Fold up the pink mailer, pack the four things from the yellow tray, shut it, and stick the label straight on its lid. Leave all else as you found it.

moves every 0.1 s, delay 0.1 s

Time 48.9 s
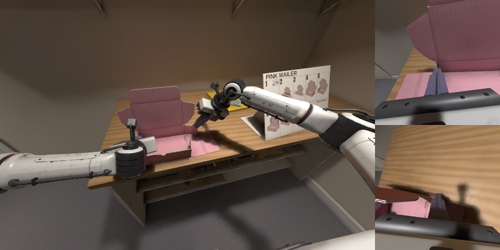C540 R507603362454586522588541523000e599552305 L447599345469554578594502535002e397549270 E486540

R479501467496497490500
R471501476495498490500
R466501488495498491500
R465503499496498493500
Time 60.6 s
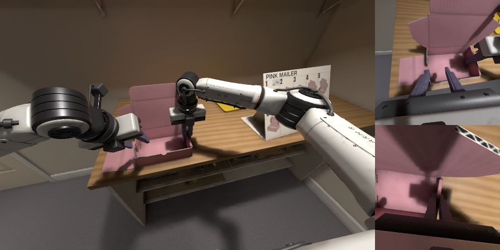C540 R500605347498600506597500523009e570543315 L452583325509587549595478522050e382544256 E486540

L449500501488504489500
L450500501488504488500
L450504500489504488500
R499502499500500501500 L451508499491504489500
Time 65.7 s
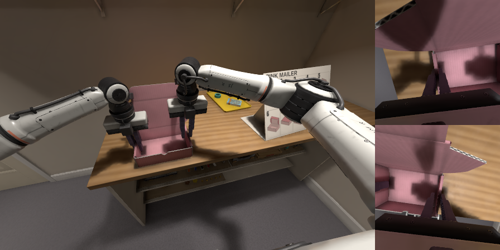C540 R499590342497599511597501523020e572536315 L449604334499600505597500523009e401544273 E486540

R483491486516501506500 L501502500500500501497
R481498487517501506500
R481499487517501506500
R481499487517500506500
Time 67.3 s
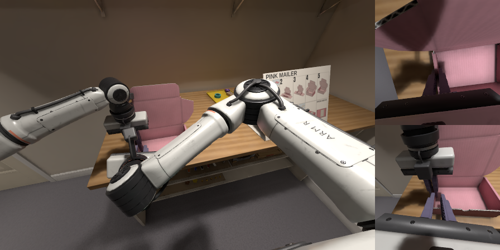C540 R457592325469554578595522523019e537535313 L448605335498600505597500523009e401545274 E486540

R499527500e496503499
R499528500e498508500
Re497508499
R500526500495499495500 L501502500500500500504
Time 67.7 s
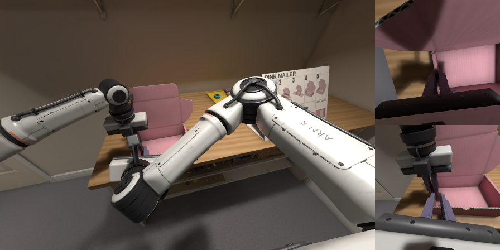C540 R456593325467550580594524523020e536534313 L448605335499600506597500523009e401545274 E486540

hold
hold
R500524500
R500515499
R500505498
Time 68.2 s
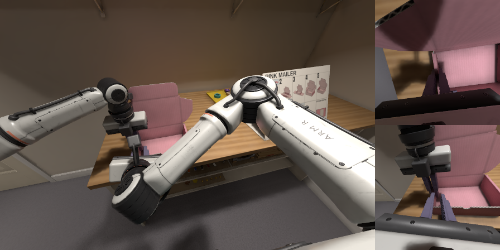C540 R456593325467550580594525523020e536534313 L448604335499600506597499523009e401545274 E486540

R500497497
R499490496
R499491497
hold
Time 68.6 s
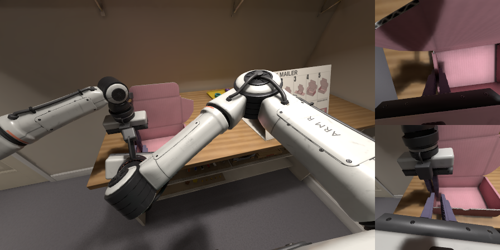C540 R456589324469555578595522523020e537530312 L449604334499600505597500523009e401544274 E486540

hold
R500500500
R503499500
R515493499
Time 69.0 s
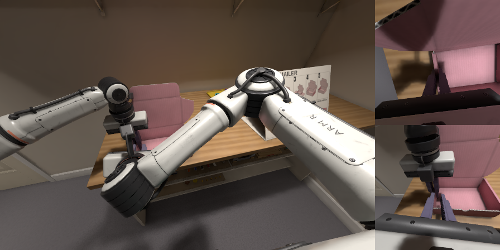C540 R457589324469555577595521523020e537530312 L449604334499600505597500523009e401544274 E486540

R530487498498500499500
R541486500494499497500
R548488503490498495500 L499502500
R552492505487498493500 L490502505
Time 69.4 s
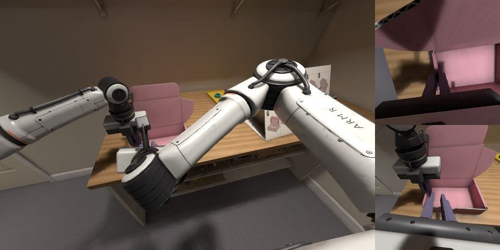C540 R471584323470561573595520523020e556524315 L449604334499600505597500523009e401544273 E486540

R552494506485498492500 L479502510500499501500
R551494507484497492500 L474502512500498501500
R551494507483497492500 L476502511500498500500
R550495506484497492500 L486501507
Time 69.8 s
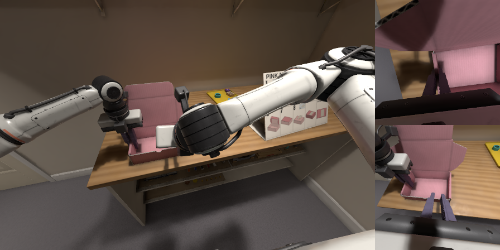C540 R494580326475579556596514523020e586521310 L440604338498600505597500524009e399544272 E486540

R547495506485498493500 L495501502
R540495505487498494500
R530496504490499495500
R516499502495500497500
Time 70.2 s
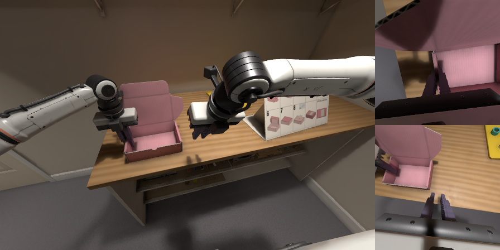C540 R513578328481591537596510525020e602522302 L438604339499600505597500525009e399544272 E486540

hold
R500501500500500499500
hold
hold
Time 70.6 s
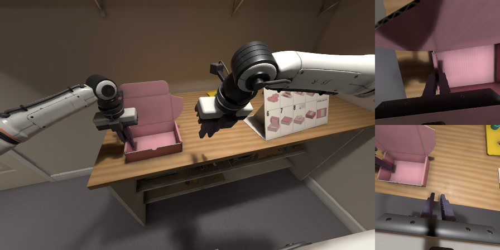C540 R516578328483592535596509525020e602522302 L438604339499600505597500525009e399544272 E486540

hold
R500499500
R500499499
hold
hold
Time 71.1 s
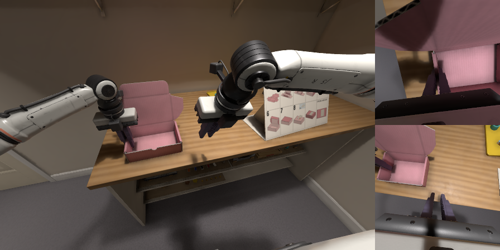C540 R516578328483592535597509525020e602522302 L438604339499600505597500525009e399544272 E486540

hold
B504500497
B515500487
B531499474
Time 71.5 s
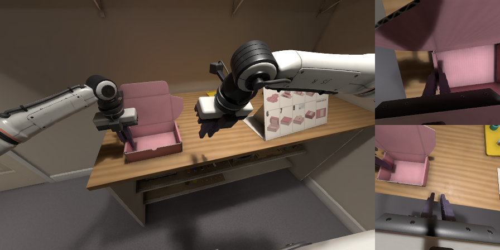C540 R516577328483592535597509525020e602522303 L438604340499600506597500525009e399544273 E486540

R501502502 L501502503 B544499464
B551498458
B552498457
B547498461
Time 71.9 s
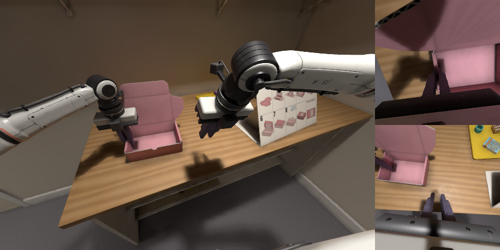C540 R516578328483592535597509525020e602522302 L438604340499600505597500525009e399544272 E486540

B537499469
B523499480
hold
L500501498
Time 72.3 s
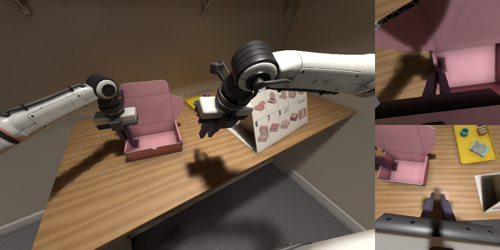C540 R516578328483592534597509525020e602522301 L438604340498600505597500525009e399544272 E486540

hold
hold
R499500501
hold
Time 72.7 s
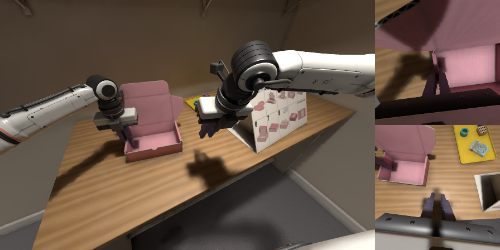C540 R516578328483592535597509525020e602522302 L438604339499600505597500525009e399544272 E486540

R500500500
hold
hold
L500500500500500500521
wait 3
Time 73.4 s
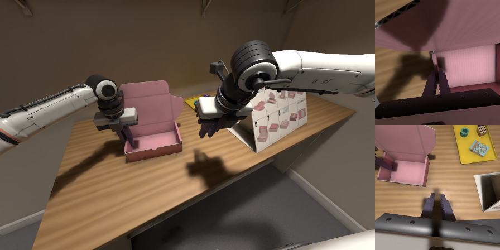C540 R516578328483592535597509525020e602522302 L438604339499600505597500525019e399544272 E486540

hold
hold
hold
L500488498
L501471496
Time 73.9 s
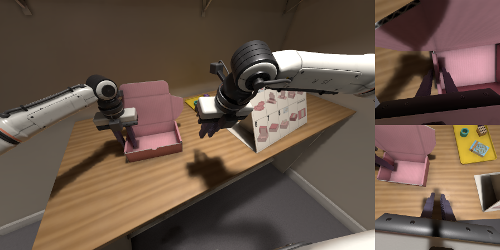C540 R516578328483592535597509525020e602522302 L438602339499600505597500525030e399543272 E486540

L499457493501500500500
L495450490503500501500
L488450486507500502500
L481453484511500503500e475479478
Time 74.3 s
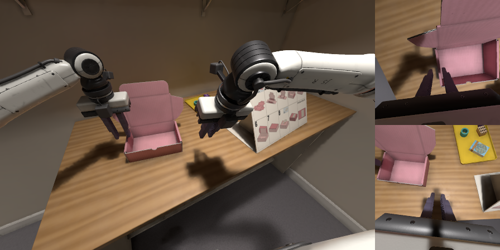C540 R516578328483592535597509525020e602522302 L436581335497599512597500525030e394535268 E486540

L476455483513500503500e472481472
L475456482514500504500e473484469
L474456483514500504500
L474455483514500504500
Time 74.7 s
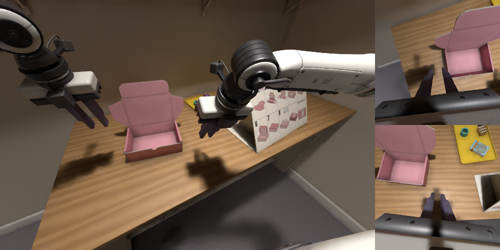C540 R516577328483592535597509525020e602522302 L425561327492594534597500525030e382527255 E486540

L474455483513500504500
L475455483513500504500
L475455483514500504500
L475456483514500504500
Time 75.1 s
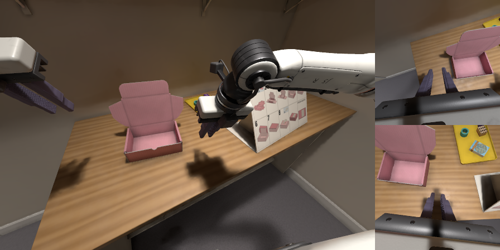C540 R516577328483592535597509525020e602522302 L412538318486582556597500525030e374523241 E486540

L478462485511500503500
L484471488508500502500
L491484493505500501500
L497494498502500501500
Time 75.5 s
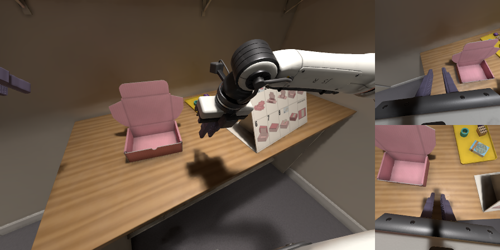C540 R516577328483592535597509525020e602522302 L406527314484574565597500524030e371523232 E486540

hold
hold
hold
B500500498
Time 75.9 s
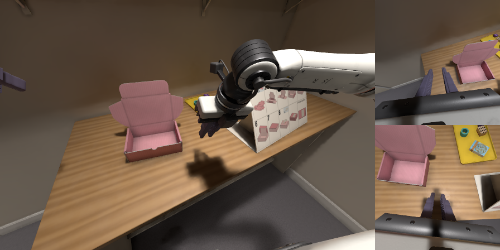C540 R516577328483592535597509525020e602522302 L406527314483574565597501525030e371522232 E486540

B500500493
B500500487
B500500480
B500500473
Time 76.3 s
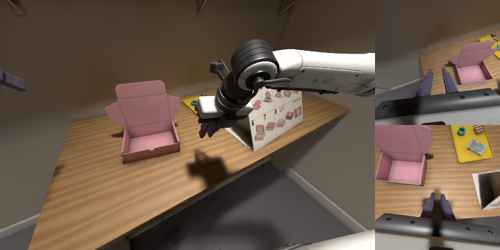C540 R516577328483592535597509525020e602522302 L406527314483575565597500525030e371522232 E486540

R501500500 B500500467
B500500462
B500500457
L500500501 B500500451
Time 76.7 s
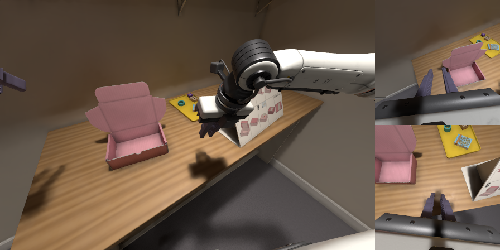C540 R516577328483592535597509525020e601522303 L406527314483575564597500525030e371522230 E486540

B500500446
L501500500 B500500441
L501500500 B500500437
R501500500 B500500433
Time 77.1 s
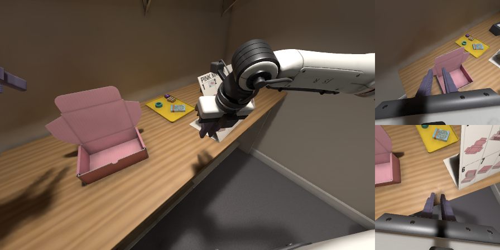C540 R516577328483592535597509525020e602522302 L406527314483575564597500525030e371522232 E486540

B500500430
B500500427
B500500424
B500500421
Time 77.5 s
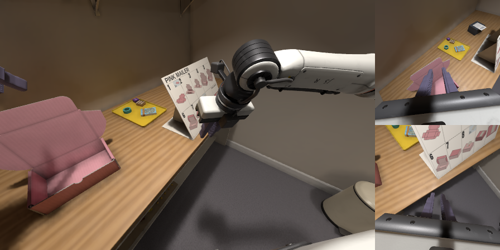C540 R516577328483592535597509525020e603522301 L406527314483575564597500525030e371522232 E486540

B500500420
B500500419
L500500500 B500500418
B500500417
